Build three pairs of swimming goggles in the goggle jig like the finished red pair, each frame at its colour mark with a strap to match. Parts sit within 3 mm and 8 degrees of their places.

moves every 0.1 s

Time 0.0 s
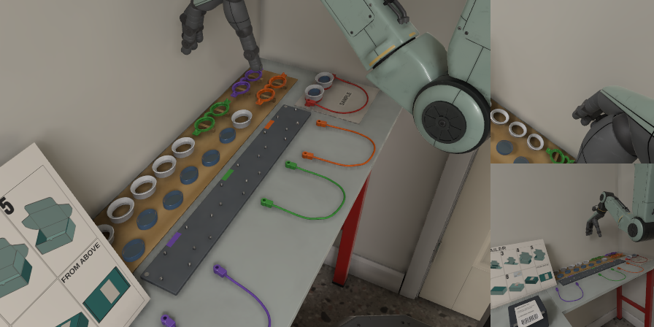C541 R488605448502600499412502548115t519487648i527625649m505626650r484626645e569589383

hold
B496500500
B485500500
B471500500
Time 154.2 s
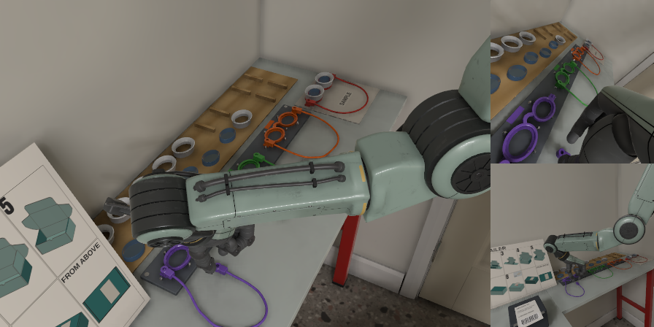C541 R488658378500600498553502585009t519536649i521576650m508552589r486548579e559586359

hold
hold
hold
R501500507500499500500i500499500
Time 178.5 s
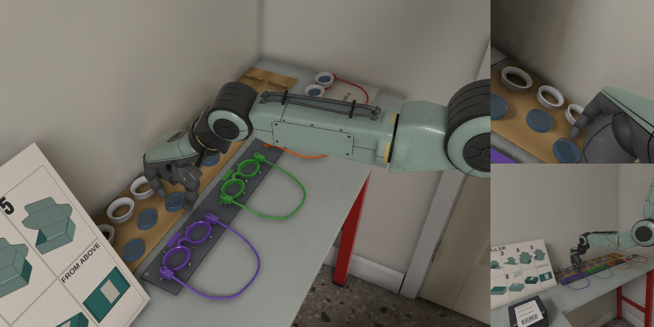C541 R466662415500600500415500553024t519526648i520586650m508552590r486548580e575591373

R501503500
R500500500
R500500500
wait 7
Rt500504500i500497500
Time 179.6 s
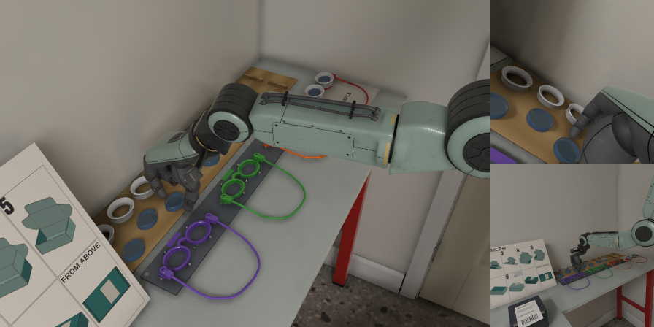C541 R466662415500600500415500553024t519526648i520586650m508552590r486548580e575591373

Rt500505500i500496500
hold
Rt500504500i500496500
Rt500503500i500496500
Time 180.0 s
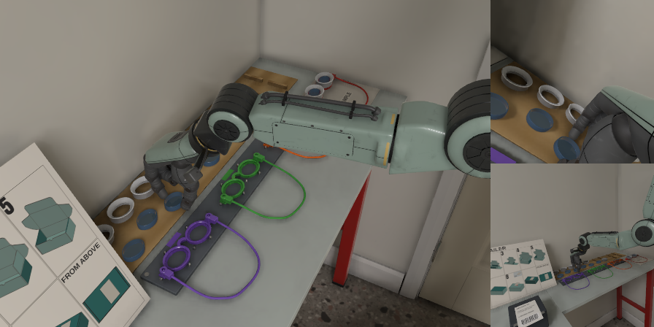C541 R466662415500600500415500553018t519531648i520583650m508552590r486548580e575591373

Rt500503500i500495500
Rt500499500i500499500
R501501500t501504499i501495499m500500498r500500499
Rt501507498i501493498m500499496r500500496
hold
Rt500507499i501493499m500500496r500500496
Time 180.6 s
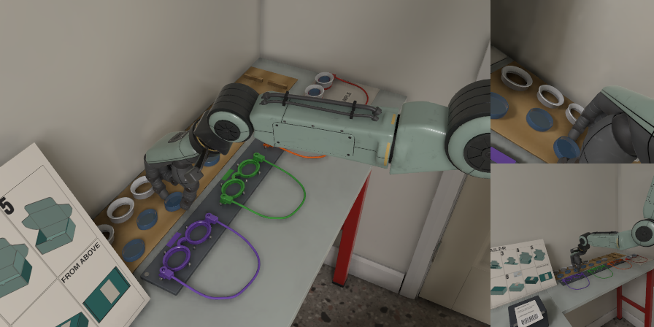C541 R466662415500600500415500553015t520533648i520581650m508552587r486548577e575591373

Rm500500496r500500497
Rm500500496r500500497
Rm500500496r500501497
Rm500500496r500501497
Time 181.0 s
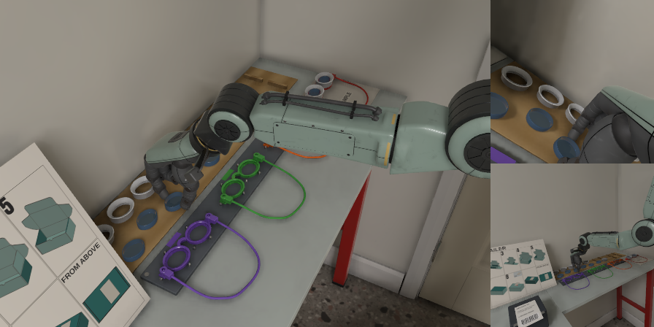C541 R466662415500600500415500553014t519533649i520581650m508552582r486548573e575591373

R500496499
R501488497m500500497r500501497
R506484489
R514485479t501507498m500501498r500501498
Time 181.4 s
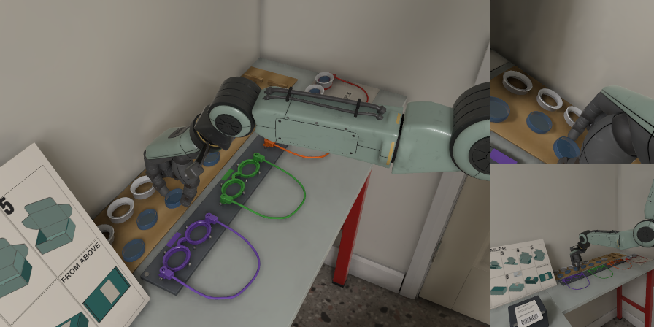C541 R466658414500600500415500553014t519533649i520581650m508552578r486550570e577592372

R519490472r500501498
R521496469
R518502472m500501499r500501499
R513506479
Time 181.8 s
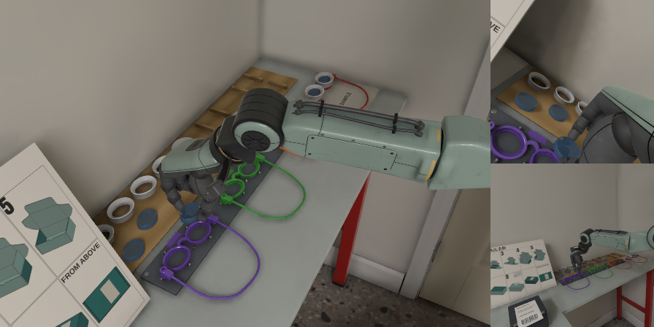C541 R475655401500600501415500553015t519533648i520581650m508553577r486551567e588594367

R508507486
R505508491
R502506496
hold
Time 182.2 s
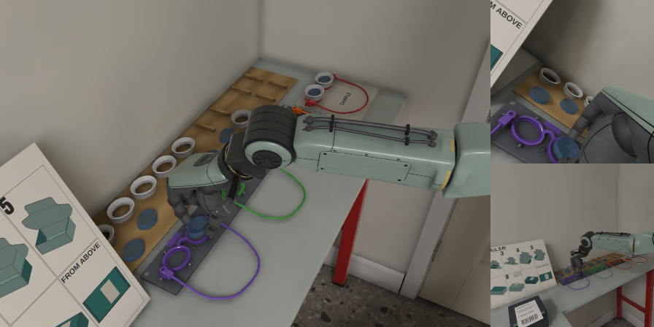C541 R478658396500600500415500553015t519533648i520581650m508554576r486551567e591594366

hold
R500500500
R500500500500501500500
R500501500
R500503500
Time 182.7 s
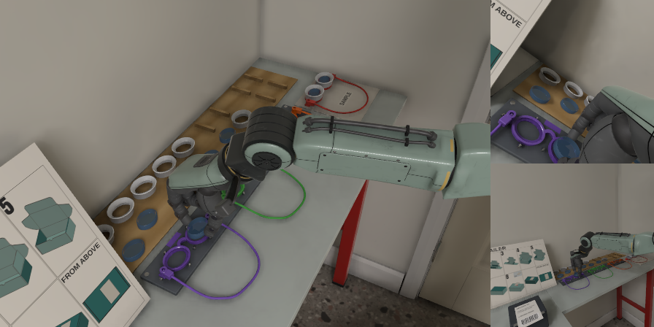C541 R478659396500600500416500554015t519533648i520581650m508554576r486551567e591594366

R500504500
R500503500
R500500500
hold
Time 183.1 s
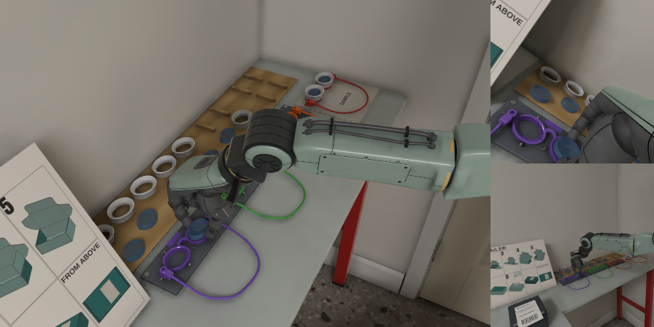C541 R478659396500600500416500554015t519533648i520581650m508554576r486551567e591594366

hold
hold
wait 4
Rt501505499i500495498
Rt500502500i500498500
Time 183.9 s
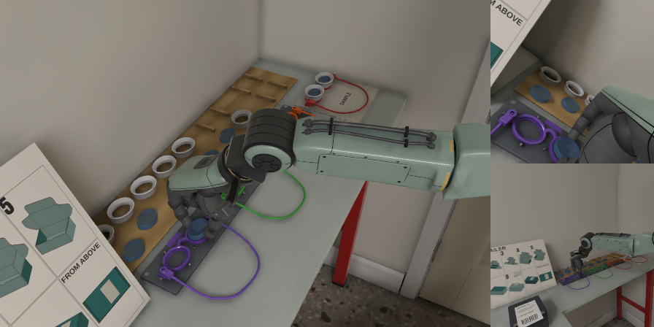C541 R478659396500600500416500554015t520533648i520581650m508554576r486551567e591594366

Rt500499500i500501500
R500499500
Rt500499500i500501500
Rt500499500i500501500
Rt500497500i500503500
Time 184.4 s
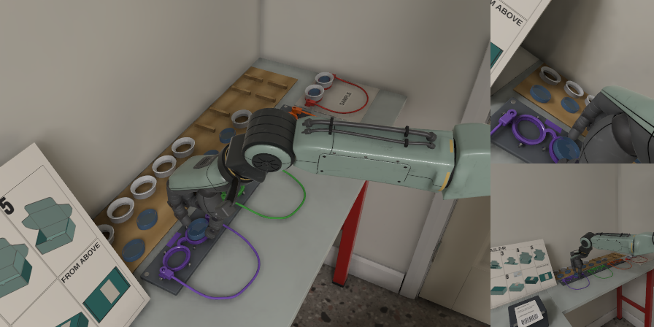C541 R478659396500600500416500554018t519531648i520583650m508554576r486551567e591594366

hold
Rm500499504r500499503
Rm500499508r500499506
Rm500498509r500499507
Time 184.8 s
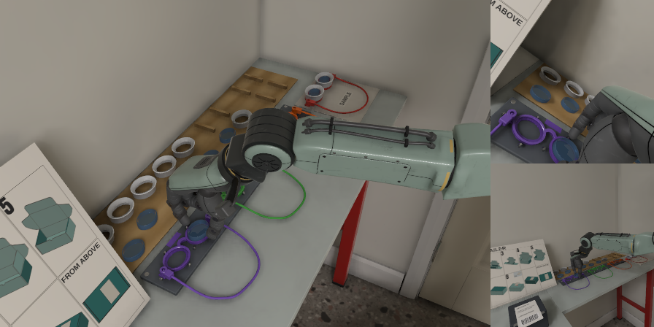C541 R478659396500600500416500554021t519528648i520585650m508553580r486550570e591594366

Rt500499500m500500507r500499507
Rm500500506r500499506
R500500500500501500500m500500503r500498505
Rm500500503
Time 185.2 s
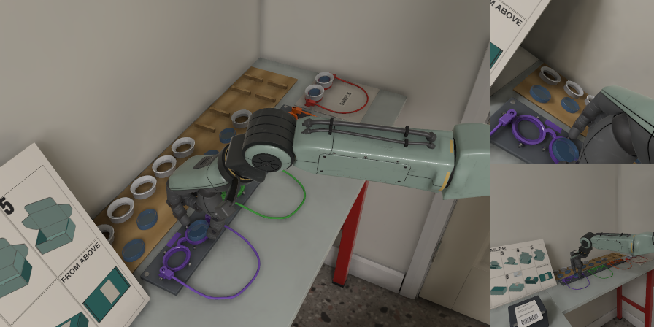C541 R478659396500600500416500554022t519528648i520585650m508552588r486549578e591594366

Ri499499500
hold
R500497500
R500494500
hold
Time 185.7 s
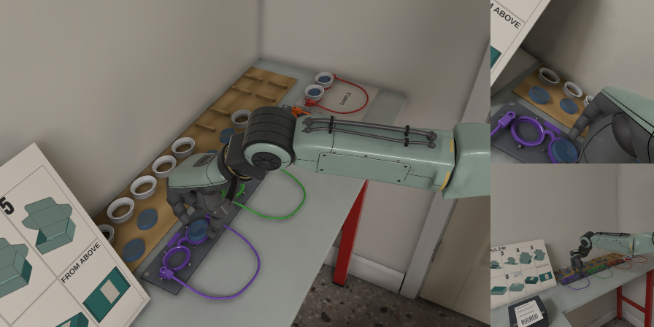C541 R478658396500600500416500554022t519528648i520585650m508552589r486548580e591594366

hold
hold
hold
R499500501t501503501i501495500
Rt500504501i501493500
